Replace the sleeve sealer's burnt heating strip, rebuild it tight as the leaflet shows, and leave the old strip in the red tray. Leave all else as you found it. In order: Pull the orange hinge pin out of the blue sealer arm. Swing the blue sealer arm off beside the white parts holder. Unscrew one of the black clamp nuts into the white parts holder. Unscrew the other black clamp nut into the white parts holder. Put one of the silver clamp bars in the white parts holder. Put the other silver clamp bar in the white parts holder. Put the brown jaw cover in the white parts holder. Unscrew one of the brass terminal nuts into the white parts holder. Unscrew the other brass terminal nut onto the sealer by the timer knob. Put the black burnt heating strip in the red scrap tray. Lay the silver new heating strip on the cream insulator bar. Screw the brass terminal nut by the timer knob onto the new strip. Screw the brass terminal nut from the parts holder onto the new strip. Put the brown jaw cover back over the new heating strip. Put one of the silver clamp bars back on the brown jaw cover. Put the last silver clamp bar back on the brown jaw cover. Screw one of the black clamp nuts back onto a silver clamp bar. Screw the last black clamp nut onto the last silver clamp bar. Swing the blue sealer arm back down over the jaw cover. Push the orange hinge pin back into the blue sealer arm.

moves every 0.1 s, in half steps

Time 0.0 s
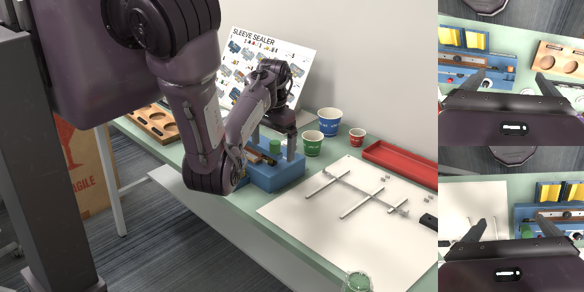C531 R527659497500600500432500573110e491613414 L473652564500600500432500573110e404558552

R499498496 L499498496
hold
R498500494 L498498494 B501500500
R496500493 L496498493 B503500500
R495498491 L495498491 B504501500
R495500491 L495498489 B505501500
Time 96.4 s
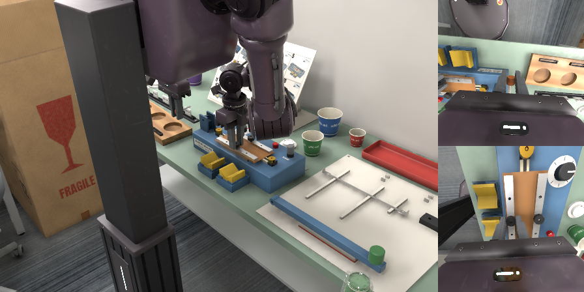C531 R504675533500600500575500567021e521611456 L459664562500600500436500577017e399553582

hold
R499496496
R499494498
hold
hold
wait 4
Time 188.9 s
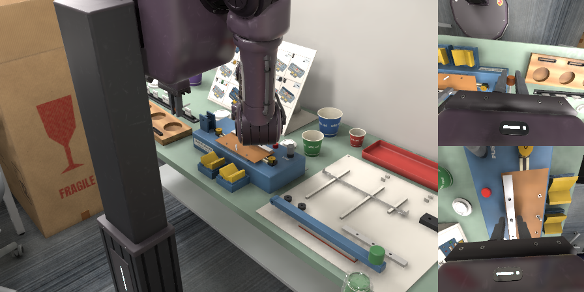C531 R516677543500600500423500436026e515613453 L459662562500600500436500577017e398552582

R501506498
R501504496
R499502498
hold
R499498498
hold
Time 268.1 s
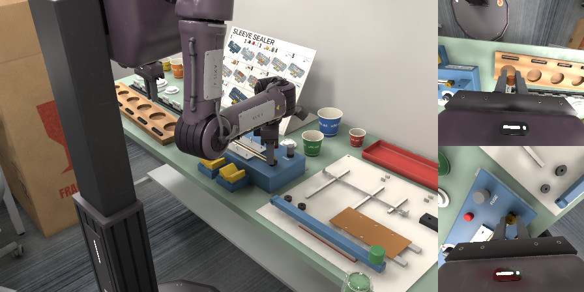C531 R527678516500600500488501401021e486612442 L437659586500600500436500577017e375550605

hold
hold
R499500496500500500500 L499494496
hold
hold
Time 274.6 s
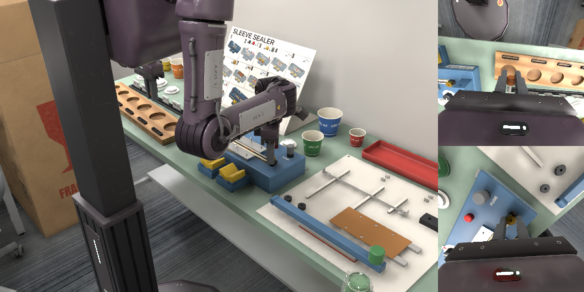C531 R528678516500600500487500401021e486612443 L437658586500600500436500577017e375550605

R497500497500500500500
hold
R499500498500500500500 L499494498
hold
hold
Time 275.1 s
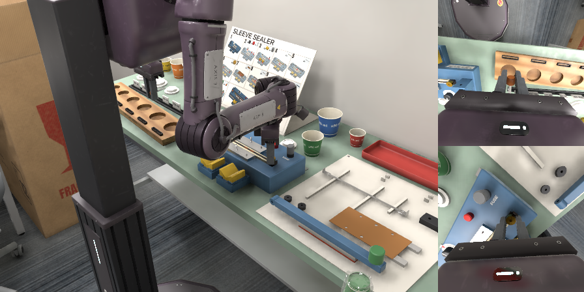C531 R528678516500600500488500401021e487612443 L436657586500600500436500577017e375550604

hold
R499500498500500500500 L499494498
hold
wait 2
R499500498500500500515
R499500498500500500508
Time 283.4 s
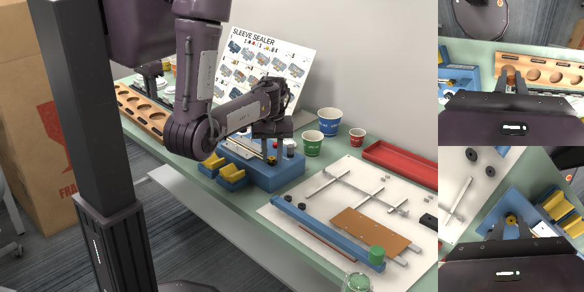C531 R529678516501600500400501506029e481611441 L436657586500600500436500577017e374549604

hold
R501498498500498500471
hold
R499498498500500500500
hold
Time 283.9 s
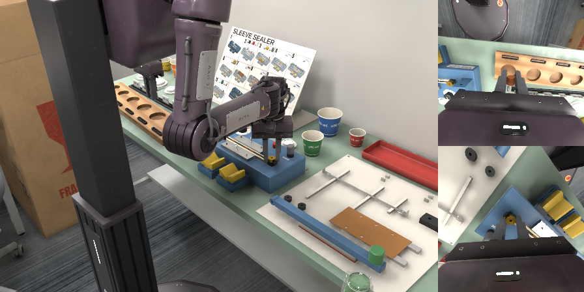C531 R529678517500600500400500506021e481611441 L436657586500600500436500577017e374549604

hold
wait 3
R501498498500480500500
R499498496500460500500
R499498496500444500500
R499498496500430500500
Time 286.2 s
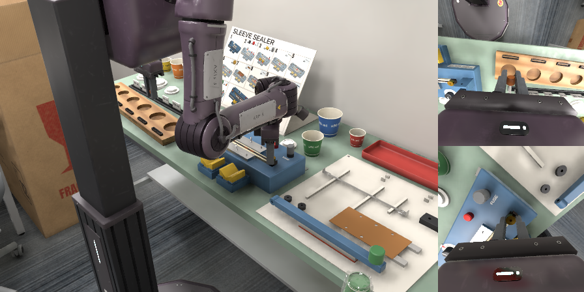C531 R527678516500600500488500401021e486612443 L437656586500600500436500577017e374549604

L499500498
R499500498500500500500 L499494498
hold
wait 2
R499500498500500500515
R499500498500500500508
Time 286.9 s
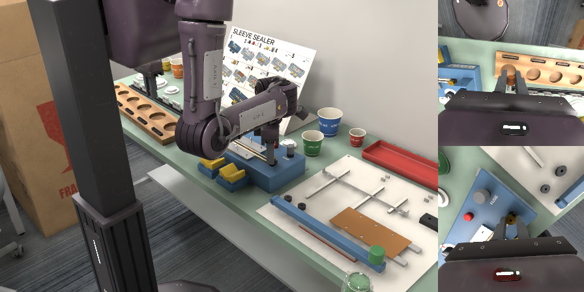C531 R527678516500600500488500401021e487612444 L437656586500600500436500577017e374549604

hold
hold
hold
hold
R501498496
hold
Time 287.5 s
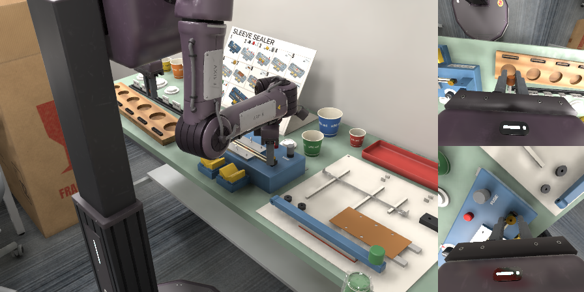C531 R527678516500600500488500401029e487612444 L437656586500600500436500577017e374549604

hold
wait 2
R499498498
R499492498500502500500
hold
R499496496
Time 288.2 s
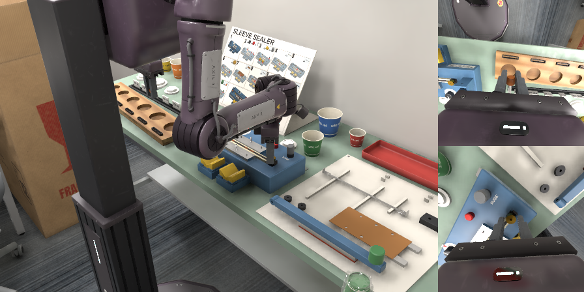C531 R527677516500600500488500401029e485612445 L437656586500600500436500577017e374549604

hold
hold
R499500498500524500500
R499500498500550500500
R500500500502572499500
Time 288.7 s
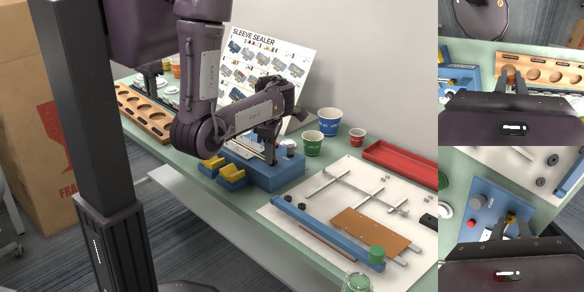C531 R527677516500600500469500405029e484612444 L437656586500600500436500577017e374549604

R502500501501586498500
R502500499500592500500
R502500499500592500500
R504500501500592500500
R504500499500590500500
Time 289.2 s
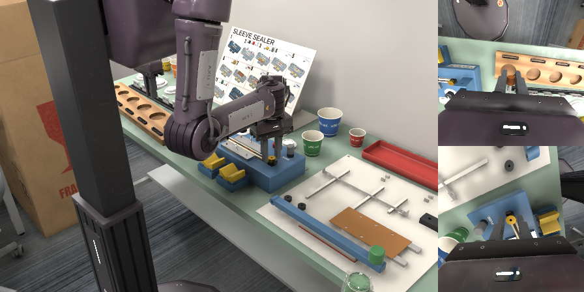C531 R528677516500600500405500470029e481611442 L437656586500600500436500577017e374549604

R502500499502576499500
R503500497499558498500
R503500495499532498500
hold
R499500498
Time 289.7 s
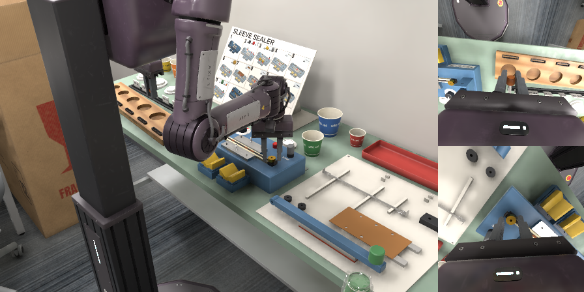C531 R529677516501600500400501506029e481611441 L437656586500600500436500577017e374549604

hold
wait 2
R501502498
R501504498
hold
hold
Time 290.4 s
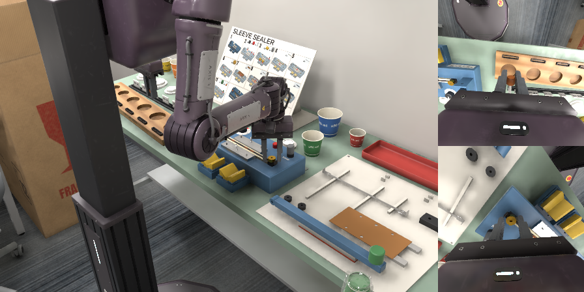C531 R529678516501600500400501505029e481611441 L437656586500600500436500577017e374549604

R499498498500500500471
hold
hold
hold
hold
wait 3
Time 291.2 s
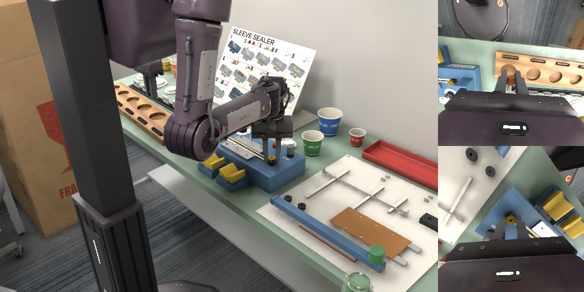C531 R529678516501600499400501505021e481611441 L436656586500600500436500577017e374549604

R499500498500482500500
R499500496500460500500
R499498496500442500500
R497498497501430502500
R496498495501426502500
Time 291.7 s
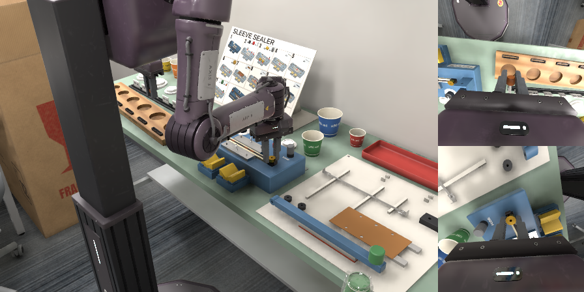C531 R528678516500600500406500465021e482611441 L437656586500600500436500577017e374549604

R496496495500424500500
R496496495500426500500
R496496495500426500500
R498494494500426500500
R498494494500428500500
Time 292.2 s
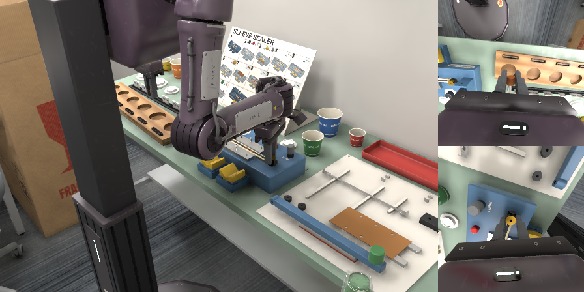C531 R528678516500600500459500409021e484612443 L437656586500600500436500577017e374549604

R498494492499438498500
R498494492500452500500
R498494494500474500500
hold
hold
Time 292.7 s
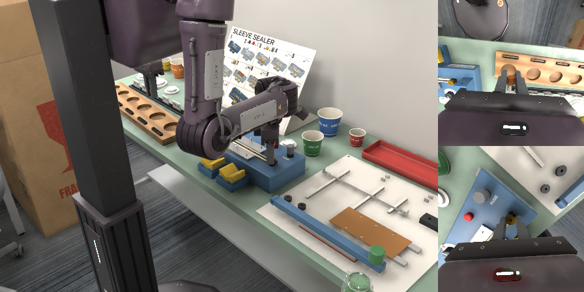C531 R527678516500600500488500401021e487612443 L437656586500600500436500577017e374549604

R499498496500500500500 L499494496
hold
hold
hold
R499500498500500500500 L499494498
hold
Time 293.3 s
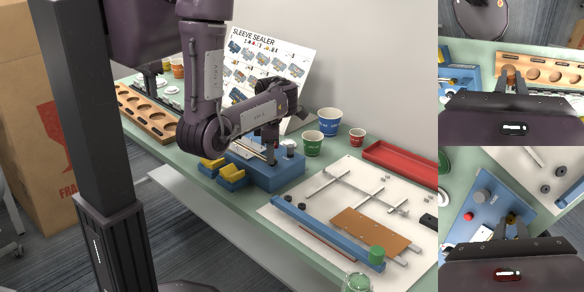C531 R527678516500600500489500401021e487612443 L436655586500600500436500577017e374548604

hold
hold
R499500498500500500514
R499500498500500500508
hold
hold
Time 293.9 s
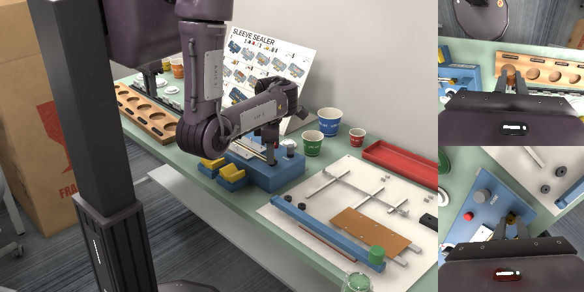C531 R527678516500600500489500401023e487612444 L436654586500600500436500577017e374548604

hold
hold
R501498496
hold
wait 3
R499498498
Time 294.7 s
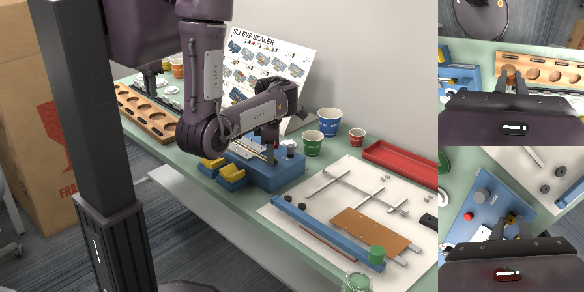C531 R527678516500600500489500401029e487612444 L436654586500600500436500577017e374548604

R499492498500504500500
R501492496
R499496496
hold
hold
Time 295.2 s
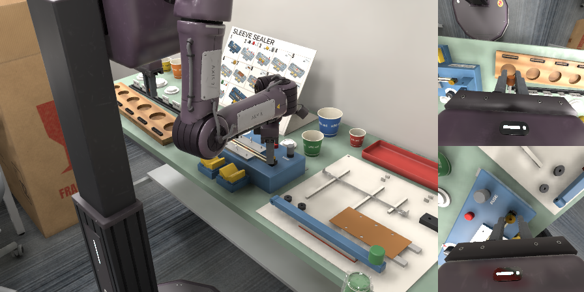C531 R527676516500600500487500401029e485612445 L436654586500600500436500577017e374548604

R499500498500524500500
R499500498500550500500
R499500498500570500500
R502500499502586499500
R504500501502592499500
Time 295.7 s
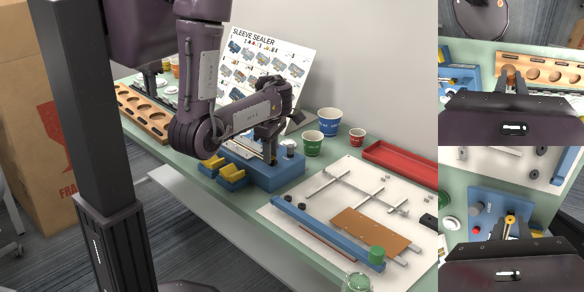C531 R527677516500600500441500420029e483612443 L436654586500600500436500577017e374548604

R504500501499594498500
R504500499500594500500
R503502497500590500500
R502500499500576500500
R504500499499558498500
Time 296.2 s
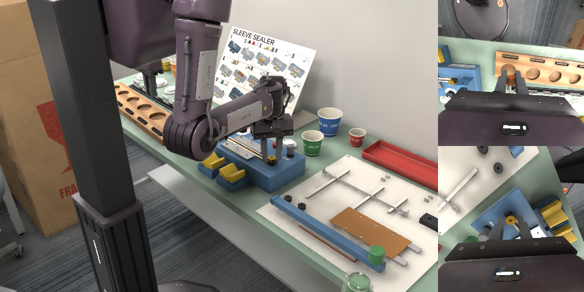C531 R529677516500600500400500491029e481611441 L436654586500600500436500577017e374548604

R501500498502532499500
hold
R499498498500500500500
hold
hold
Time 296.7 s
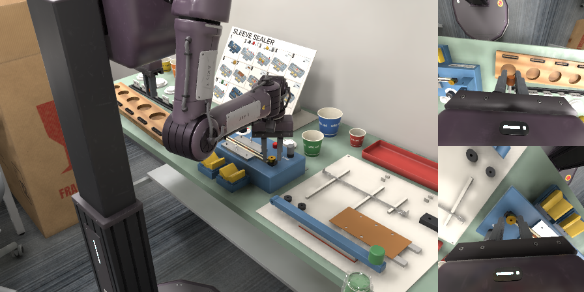C531 R529677516500600500400500506029e481611441 L436654586500600500436500577017e374548604

hold
hold
R499502496 L501494496
R499504498 L501490496
L499492498
R501500498
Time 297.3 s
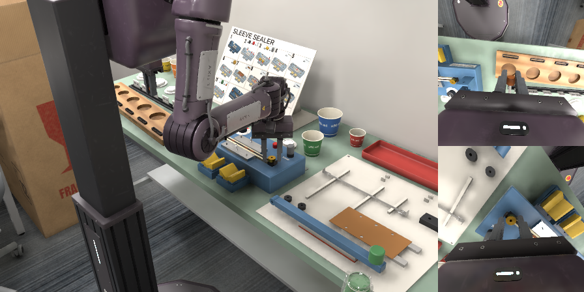C531 R529678516500600500400500506029e481611441 L436653586500600500436500577017e373548604

hold
hold
R499500498500500500471
hold
hold
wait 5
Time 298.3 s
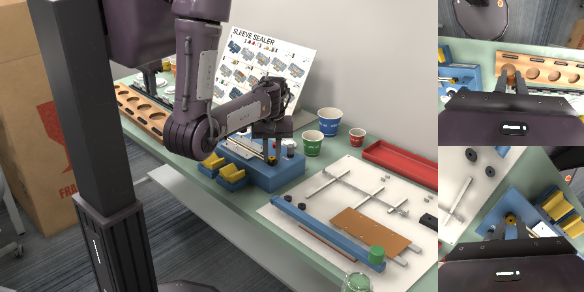C531 R529678516500600500400500506021e481611441 L436653586500600500436500577017e373548604

R501498496500480500500
R499498496500460500500
R499496496500442500500
R497496497500430500500
R497496497500426500500
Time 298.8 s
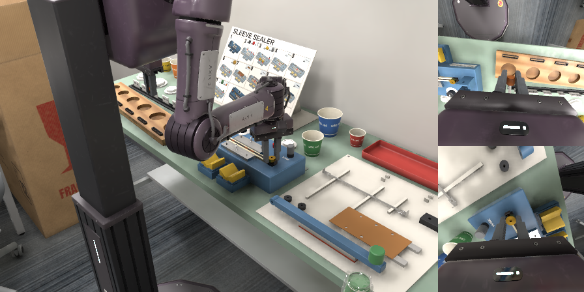C531 R528678516500600500406500465021e482611441 L437653586500600500436500577017e373548604

R497496497500424500500
R497496497500424500500
R498496494500426500500
R498496494500426500500
R498494494500428500500
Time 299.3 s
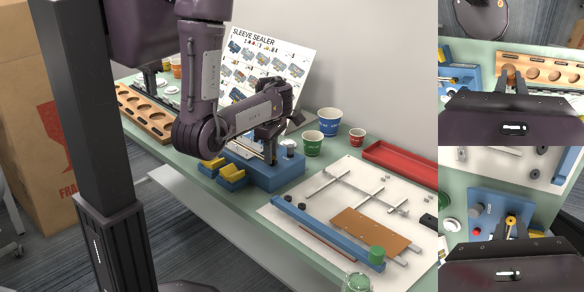C531 R528678516500600500447500415021e485612443 L437653586500600500436500577017e373548604

R498494494500438500500
R498494494500452500500
R498494494500474500500
hold
hold
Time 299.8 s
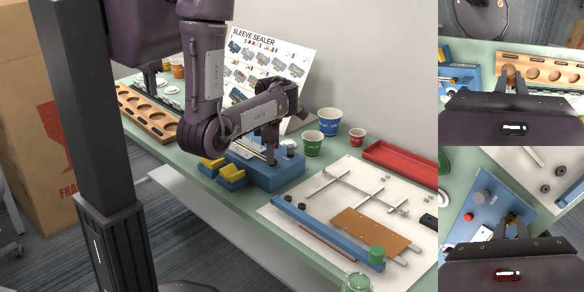C531 R527678516500600500488500401021e487612443 L436653586500600500436500577017e373548604

hold
hold
L499500496
L499502496
L499502496
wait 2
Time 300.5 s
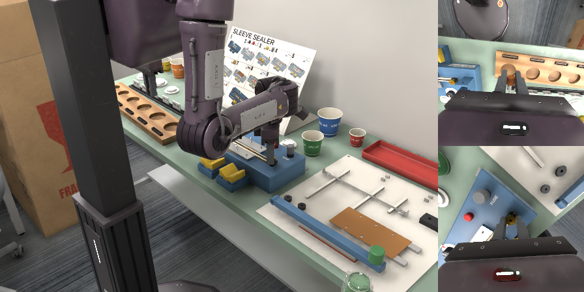C531 R527678516500600500488500401021e487612443 L436654586500600500436500577017e373548604

R499498496500500500500
hold
L501500496
hold
R499500498500500500500 L499494498
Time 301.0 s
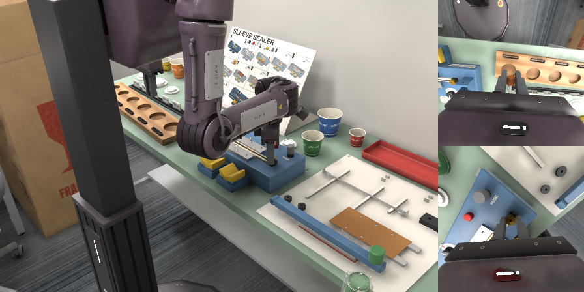C531 R527678516500600500489500401021e487612444 L436654586500600500436500577017e374548604

hold
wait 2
L501498498
R499500498500500500515
R499500498500500500508
hold
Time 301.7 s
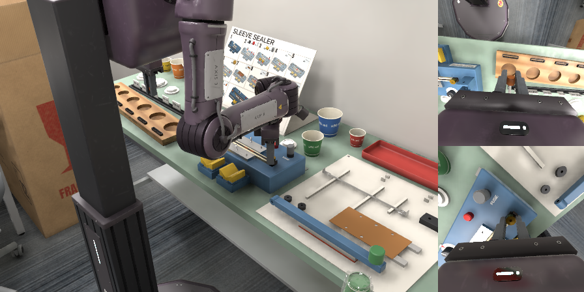C531 R527678516500600500489500401021e487612444 L437653586500600500436500577017e374548604

hold
hold
hold
R501498496
hold
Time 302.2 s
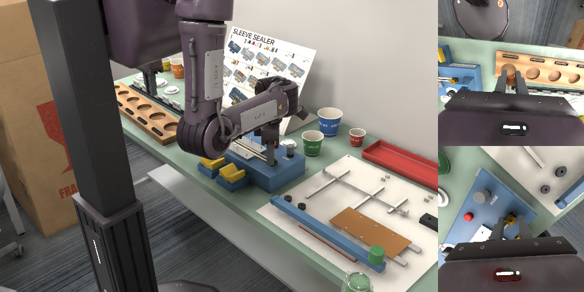C531 R527678516500600500489500401029e487612444 L437653586500600500436500577017e374548604

hold
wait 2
R499496498500502500500
R499492498
R501492496500502500500
hold
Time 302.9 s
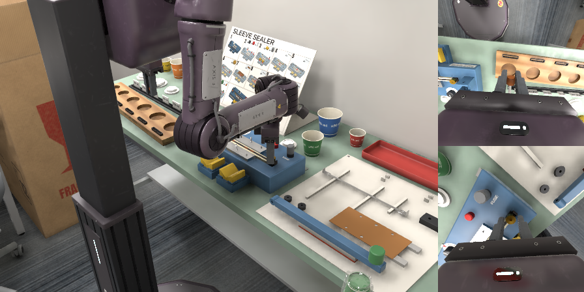C531 R528676516500600500488500401029e486613445 L436653586500600500436500577017e374548604

R499500498
R499500498
R499500498502508499500
R498500499502528499500
R498500499500552500500
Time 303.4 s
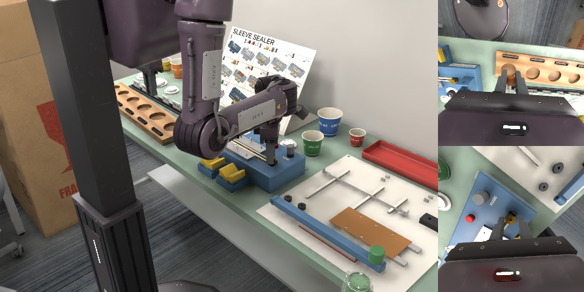C531 R527677516500600500478500402029e485612444 L437653586500600500436500577017e374548604

R499498498500574500500
R502498499500588500500
R502500501500592500500
R504500501500592500500
R506500498501592498500
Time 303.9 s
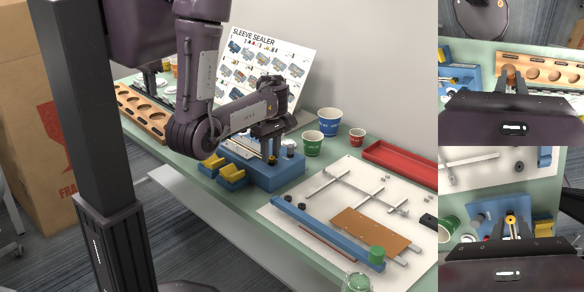C531 R528677516500600500414500449029e482612443 L436653586500600500436500577017e374548604

R504500499501588498500
R501500498500574500500
R501500498500554500500
R501500498500526500500
hold
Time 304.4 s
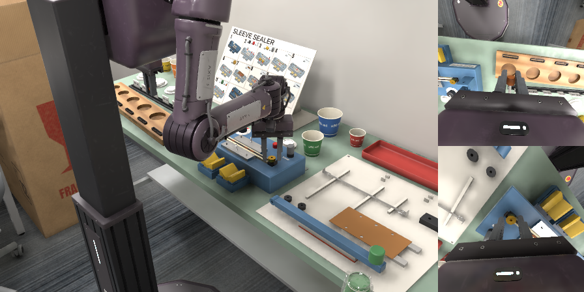C531 R529677516500600500400500506029e481611441 L436653586500600500436500577017e374548604

hold
hold
hold
R499502498 L499492496
L499490498
R499502498
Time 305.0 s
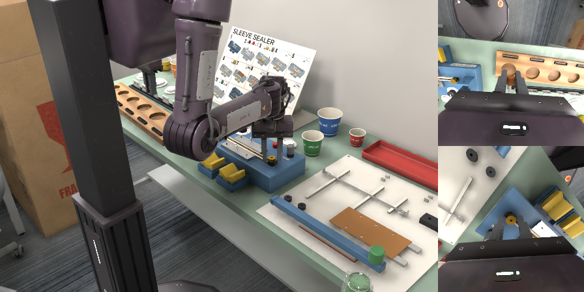C531 R529677516500600499400500505029e481611441 L436652586500600500436500577017e373548604

hold
hold
hold
R499498498502500499471
hold
R501500496
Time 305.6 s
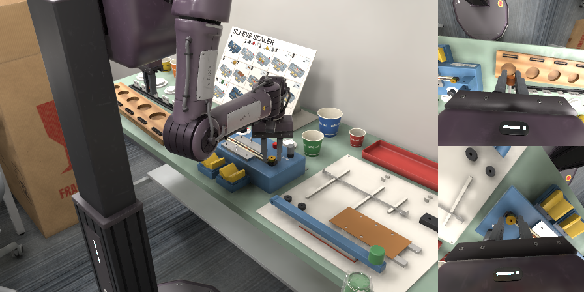C531 R529677517501600500400501505029e481611441 L436652586500600500436500577017e373548604

hold
hold
hold
hold
hold
R499500496500482500500
